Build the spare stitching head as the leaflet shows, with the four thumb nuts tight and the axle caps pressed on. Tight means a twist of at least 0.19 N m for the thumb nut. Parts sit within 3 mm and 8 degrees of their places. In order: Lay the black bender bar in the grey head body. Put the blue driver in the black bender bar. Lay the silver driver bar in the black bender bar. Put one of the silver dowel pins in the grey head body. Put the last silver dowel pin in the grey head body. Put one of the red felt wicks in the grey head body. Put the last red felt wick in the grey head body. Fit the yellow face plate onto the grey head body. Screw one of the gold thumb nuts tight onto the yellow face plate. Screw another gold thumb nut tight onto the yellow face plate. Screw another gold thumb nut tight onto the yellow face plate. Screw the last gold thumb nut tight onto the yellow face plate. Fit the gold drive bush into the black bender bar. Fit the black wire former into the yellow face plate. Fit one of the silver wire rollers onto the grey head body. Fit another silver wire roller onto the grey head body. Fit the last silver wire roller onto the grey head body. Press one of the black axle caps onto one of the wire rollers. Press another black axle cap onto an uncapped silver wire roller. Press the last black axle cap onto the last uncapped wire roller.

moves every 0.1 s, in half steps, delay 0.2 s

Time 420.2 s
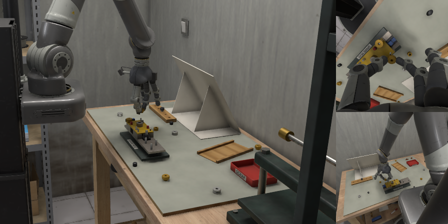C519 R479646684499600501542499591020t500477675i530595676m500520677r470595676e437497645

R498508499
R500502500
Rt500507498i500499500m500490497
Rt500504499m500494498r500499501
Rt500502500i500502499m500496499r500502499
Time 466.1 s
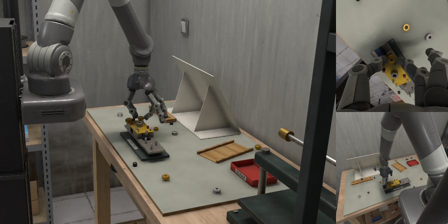C519 R478652681501600501598500482024t500475675i530596675m500522677r470596675e432501655

R500500500500426500500i500508496r500509496
R500500500500426500500t500499500i500514493m500501500r500514492
R498500499500426500500i500513493r500514492
R498500499500428500500i500510494
R500500500500434500500i500511493r500510493
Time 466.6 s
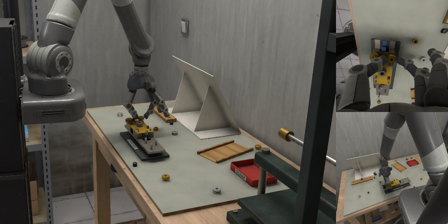C519 R479652683500600501583499556025t500475675i530606670m500523677r470606670e438500649

R500500500500444500500i500511492r500510492
R501500498500460500500i500509493m500501501r500510493
R501498498500474500500i500505496r500507495
R500498500500486500500r500504497
Ri500504497
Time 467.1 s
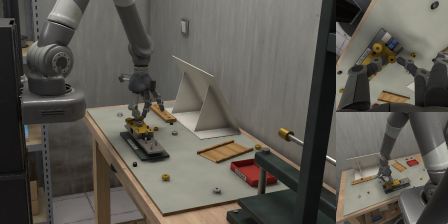C519 R479652684500600501544499590026t500474675i530620661m500524678r470622659e441499646

Rt500499501
hold
Rt500504501m500495500
Rt500502499m500495498
Rt500506498i500498501m500490497r500498502
Rt500502499i500501499m500497499r500500499
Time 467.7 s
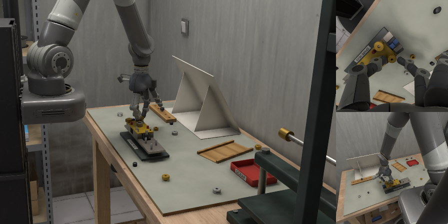C519 R479652684500600501540499592024t500475676i530623658m500522678r470624657e441499646

Rt500505499i500500499m500492498r500498501
Rt500508498i500498502m500487496r500495504
R500500500500504500500t500509497i500494505m500485495r500494505
R500500500500514500500i500493505r500494504
R500500500500524500500i500493505r500495503
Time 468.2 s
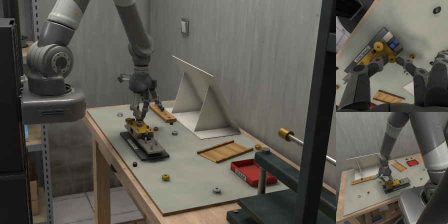C519 R479652684500600501540499591018t500478675i530618663m500520678r470616664e441499646

R498500499500540500500i500495504r500496502
R498500499500554500500i500493504e484500518
R500500500500564500500e482502519
R500502500500572500500e484502518
R498500499500576500500i500494503r500505497e482502516
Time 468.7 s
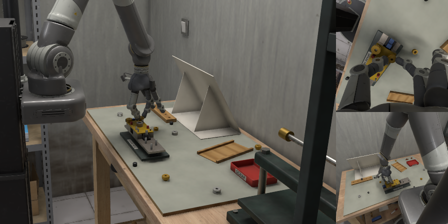C519 R479651683500600501571499570018t500478675i530607671m500519678r470603673e438500650

R500500500500574500500i500493503e482502516
R500502500500574500500e482504519
R500502500500572500500i500494503e482504519
R500502500500566500500e485504516
R500500500500556500500e486502514
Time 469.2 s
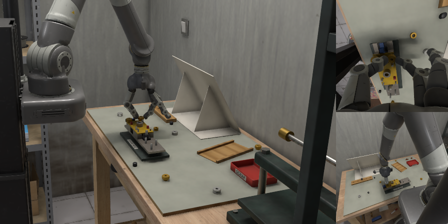C519 R478652682500600501600499505017t500478675i530598674m500519677r470608671e433500654

R500500500500542500500e489502511
R500502500500528500500e492502507
Re496502502
R500500500500502500500
hold
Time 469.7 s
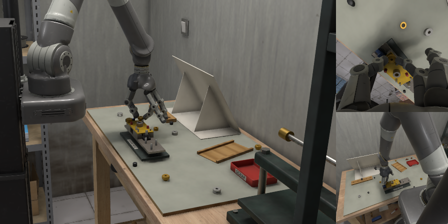C519 R478652681501600501593500463017t500478675i530595676m500519677r470608670e430501657

hold
Rt500505499m500491497
Rt500502499m500497499
Rt500499500m500501500
Rt500498500m500502500
Rt500498500m500502500
Rt500498500
R500500500500498500500
R500500500500488500500i500504498m500501500r500502499
R500500500501474498500i500516491m500502500r500508494
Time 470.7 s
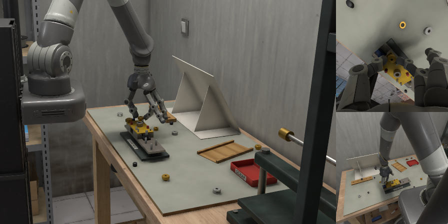C519 R477652681501600501593500463023t500475675i530595676m500522678r470608670e430501657

R500500500501460498500t500499500i500519489r500507495
R500500500500446500500i500519488r500512490
R501500498500436500500i500514490r500510492
R501500498500428500500i500510492r500509492
R498500499500426500500i500506495r500509492
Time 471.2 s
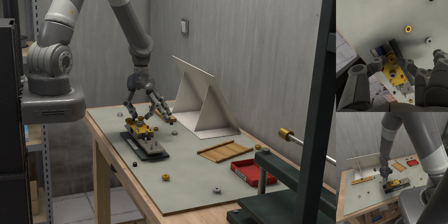C519 R478652682501600502600499500026t500474675i530616664m500524678r470615665e433500653

R500500500500426500500r500508493
R500500500500426500500i500502498r500506495
R500498500500428500500r500505496
R500498500500434500500r500502498
R500500500500444500500r500501499
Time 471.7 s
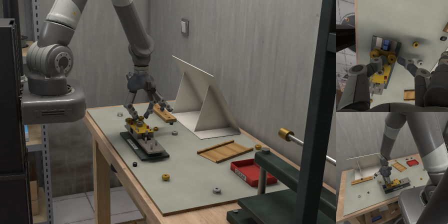C519 R479652683500600502575499567026t500474675i530624658m500524678r470624658e438500648

R500500500500460500500
R500500500500474500500r500502498
R500500500500486500500
hold
hold
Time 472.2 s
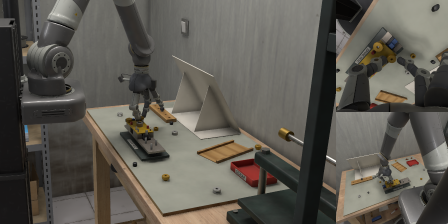C519 R479652684500600502541499591026t500474675i530625657m500524678r470623659e441499646

Rt500504500m500496500r500502498
Rt500502500i500499501m500496499
Rt500505499i500494505m500492498r500499501
Rt500500501i500500501m500499500r500503497
Rt500503499i500499501m500495499r500502498
Rt500507498i500493505m500490497r500498502
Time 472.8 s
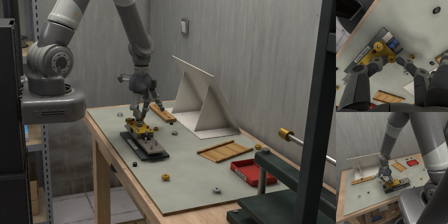C519 R479652684499600502540499592021t500476675i530623658m500521677r470622660e441500646

R501500498500504500500t500509497m500487495r500493505
R501500498500514500500i500492506r500492506
R498500499500524500500t500509497i500492505m500487495r500492506
R498500499500540500500i500492505r500492505
R501500498500554500500i500492505r500492505
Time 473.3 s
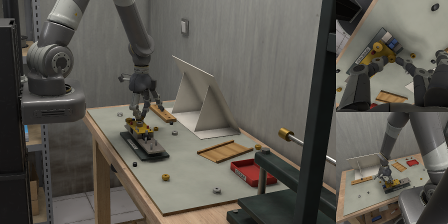C519 R479651684500600502550499587018t500478675i530613666m500519677r470613666e440499647

R500500500500564500500i500492504r500493504
R500500500500572500500i500493504r500492504
R500502500500576500500i500494504r500493504e481502524
R500502500500576500500i500495503r500493503e479502524
R500500500500574500500i500494503r500495502e481504521
